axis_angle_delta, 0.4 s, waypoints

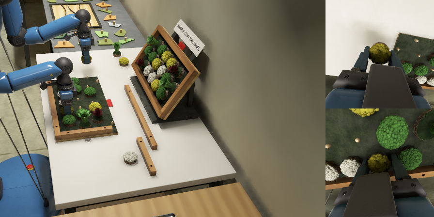R 282 -186 28, 0 0 -100, 1 -100 0, 61. L 423 186 88, 4 0 -100, 0 -100 0, 53. Base. Camera 172 -1651 1027, 29 78 -55, 95 -30 8

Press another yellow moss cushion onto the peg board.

right position: -0.1 0.0 0.0; rotation: -0.32 0.64 -0.70 0.4; gripper: 6.0
left position: -0.5 -1.5 0.4; rotation: -1.00 -0.07 0.00 0.3; gripper: 3.9
base: 0.0 0.0 0.0
